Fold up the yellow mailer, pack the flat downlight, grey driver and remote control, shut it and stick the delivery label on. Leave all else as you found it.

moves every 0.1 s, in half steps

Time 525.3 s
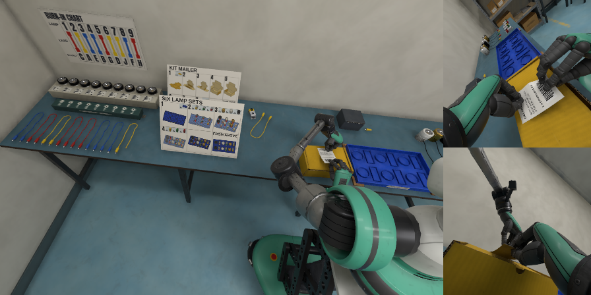C554 R644711383504527596514405527000t515541624i523550625m504554624r488550621l472550610e711696292 L646712404500600500400500505000t515454623i521449626m505451625r488449622l472447609e568670346

L498510498
L498508498
hold
L500502500
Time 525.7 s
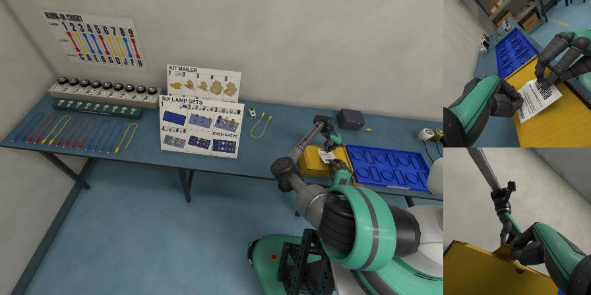C554 R644711383504527596514405527000t515541624i523550625m504554624r488550621l472550610e711696292 L646713404500600500400500505000t515454623i521449626m505451625r488449622l472447609e568670345

hold
hold
hold
L502502500
L502506500
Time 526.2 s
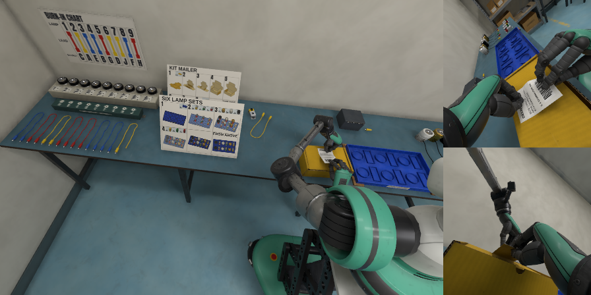C554 R644711383504527596514405527000t515541624i523550625m504554624r488550621l472550610e711696292 L646714404500600500400500505000t515454623i521449626m505451625r488449622l472447609e568670345

L500508498
L498510498
L498510500
L498510500500502500500
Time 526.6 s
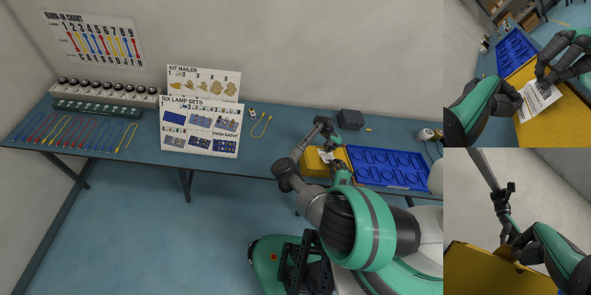C554 R645711383504527596514405527000t515541624i523550625m504553624r488550621l472550610e711696292 L646714404500600500400500505000t515455623i521449626m505451625r488449622l472447609e568671345

hold
hold
hold
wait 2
Rt502507498i498494498m500498499
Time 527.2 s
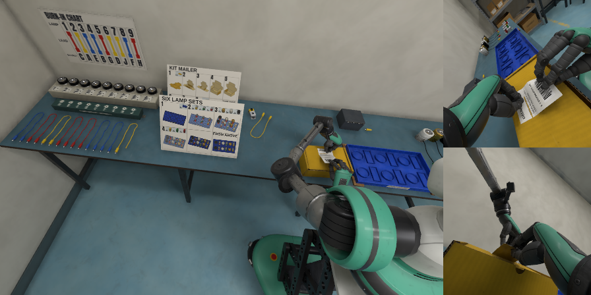C554 R644711383504527596514405527000t515541624i523550625m504553624r488550621l472550610e711696292 L646714404501600501400501506000t514455623i521449626m505451625r488449622l472447609e568671345

R500498500t501500500i500499500m500499500
R500496500t500499500i500501500m500501500r500501500l500501500
R498496498t500498500i501502500m500502500r500502500l500502500
R497496490t500498500i501504500m500503500r500503500l500503500
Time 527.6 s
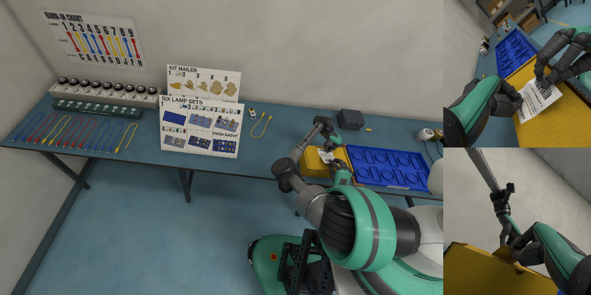C554 R644711383504527596514405527000t515538625i522550625m504554624r488550621l472551609e711696292 L646714404501600501400501506000t514455623i521449626m505451625r488449622l472447609e568671345

R498496482t501499499i501508501m500503500r500504500l500504500
R498496476t501496499i500509499m500507500r500509501l500510500
R497494474t501496499i499511500m500505501r500509501
R499492470i499508499
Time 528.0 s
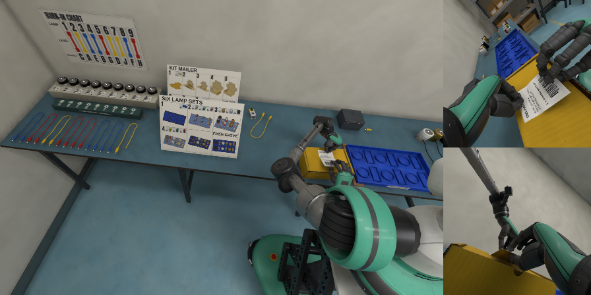C554 R644710380504527596514405527015t515529625i522556625m504561625r488559621l472560609e712696290 L646714404501600500400501506000t514455623i522449626m505451625r488449622l472447609e568671345

R501490466t501501498i499505500l501504500 L496508502
R502492464t501504498
R507490465498500500500r499501500l500502500
R525482469491496495500t500505499
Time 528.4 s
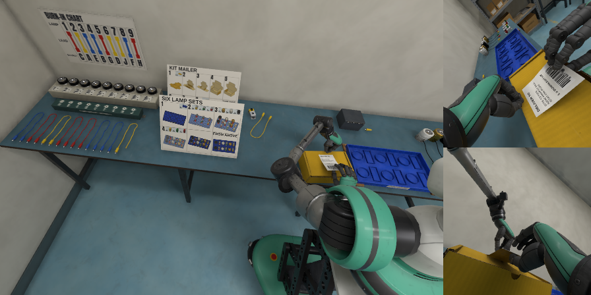C554 R645708373504528596514405527017t516530624i521561625m504562626r488562622l473564609e715695286 L646714404501600500400501506000t514454623i522449626m505451625r488449622l472447609e568671345

R548474479487492491500t500504499
R563468488485490489500t500503500
R563468490483490490500e587448485 L498510500
R563468490483490490500t499500501
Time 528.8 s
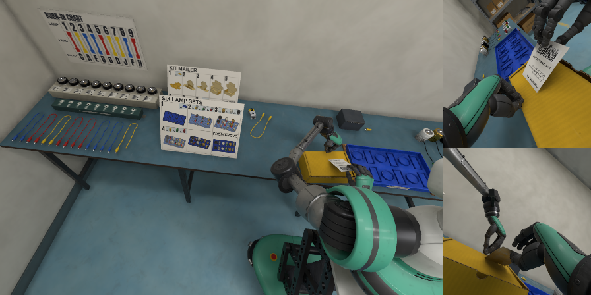C554 R658702369499540592504408540013t516534623i521561625m504562626r487562622l472564609e731687281 L646714404501600501400501506000t514454623i521449625m505451625r488449622l472447609e568671345

R565468490485492489500
R568474495485492493500
R571478503486494497500t500499500
R569482507488494499500
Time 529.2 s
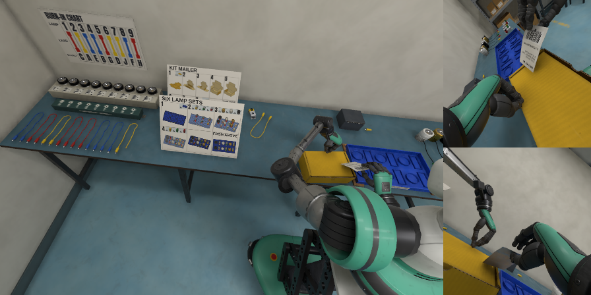C554 R672697368496550587497413550014t515533624i521561625m504562626r487562622l472564609e747672278 L646714404501600501400501506000t514454623i521450625m505451625r488449622l472447609e568671345

R567484507488494499500
R567484507486494499500t500499501
R563484506488496499500
R541490504492498499500
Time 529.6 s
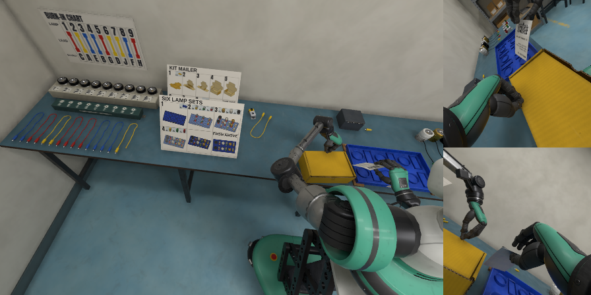C554 R686694368493557582495418557015t515531625i521561625m504562626r487562622l472564609e757654276 L646714404501600501400501506000t514454623i521449625m505451625r488449622l472447609e568671345

hold
R502500502500500500500
hold
hold
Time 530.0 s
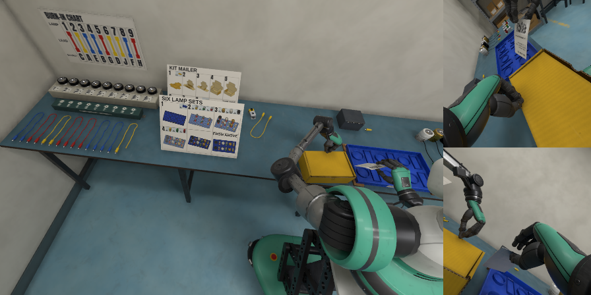C554 R687694369493558581495418557015t515531625i521561625m504562626r487562622l472564609e758652275 L646714404501600501400501506000t514454623i521449626m505451625r488449622l472447609e568671345

Rt501500499
hold
hold
hold
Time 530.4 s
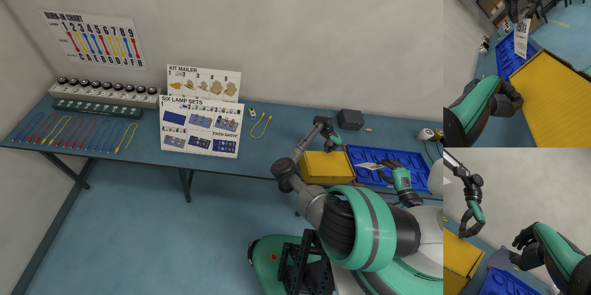C554 R686694368493558581495418557015t516532624i521561625m504562626r487562622l472564609e758652275 L646714404501600501400501506000t514454623i521449626m505451625r488449622l472447609e568671345

hold
hold
R500502504t499500500
hold
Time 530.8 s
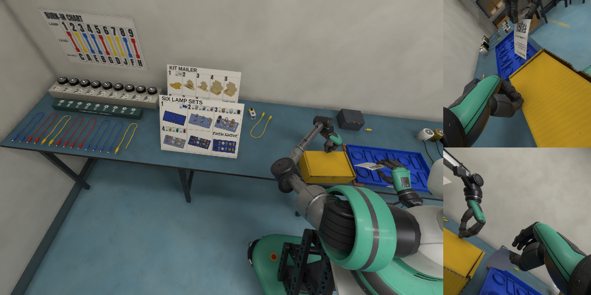C554 R686694369493558581495418557015t515532624i521561625m504562626r487562622l472564609e758652275 L646714404501600501400501506000t514454623i521449626m505451625r488449622l472447609e568671345

R500500502
Rt500500501
hold
hold
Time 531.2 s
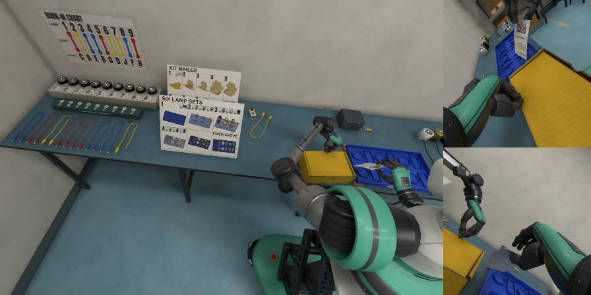C554 R686694369493558581495418557015t515531625i521561625m504562626r487562622l472564609e758652275 L646714404501600501400501506000t514454623i521449626m505451625r488449622l472447609e568671345

hold
hold
hold
hold
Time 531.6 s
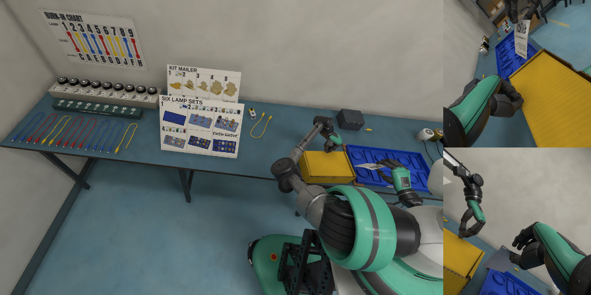C554 R687694369493558581495418557015t515532625i521561625m504562626r487562622l472564609e758652275 L646714404501600501400501506000t514454623i521449626m505451625r488449622l472447609e568671345

Rt500501499
R498498502502502502500 L498506502
R494496505508506503500 L498500500
R492496505513508505500 L498492500
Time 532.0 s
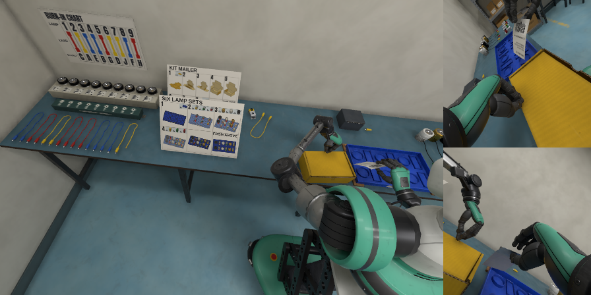C554 R686693369494554584497416554014t515533624i521561625m504562626r487562622l472564609e758654275 L646714404500600500400500506000t514454623i521449626m505451625r488449622l472447609e568671345

R492496505515510505500t500499500 L498486500
R492494505515510507500 L492476497500498500500
R492494503515510507500 L481472488500496500500
R492494503515508505500 L472472483500494500500
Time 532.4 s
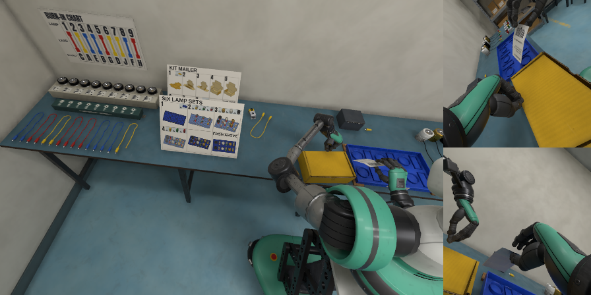C554 R684692370498545589504411545015t515532624i521561625m504562626r487562622l472564609e754662276 L643709402500600501400500504000t514454623i521449626m505451625r488449622l472447609e565670345

R492494503515508505500e483528510 L468472483498494500500
R492494505515510507500 L468472483498494500500
R492494505515510507500t501500501 L468474483498494502500
R484498506511508505500 L468480483498494502500
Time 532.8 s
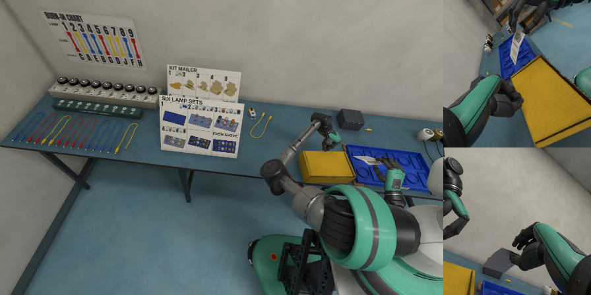C554 R683690372503535593511407535015t515531625i521561625m504562626r487562622l472564609e750668278 L637703398500600500400500499000t514454623i521449626m505451625r488449622l472447609e557670342

R471502509508504501500 L469484487
R459504510506500499500 L469488489
R457508510506500499500 L469490491
R457510510506500499500 L471488493
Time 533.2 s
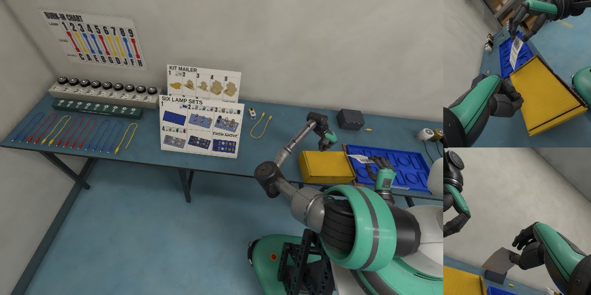C554 R675691374504531595511405530015t516532625i521561625m504562626r487562622l472564609e743677280 L630701396500600500400500498000t514454623i521449626m505451625r488449622l472447609e551670340

R459508510506500501500t500500499 L469488493
R459506508504498502500t499500499 L475490494
R459506508504498500500
R459508510506500499500 L498498498
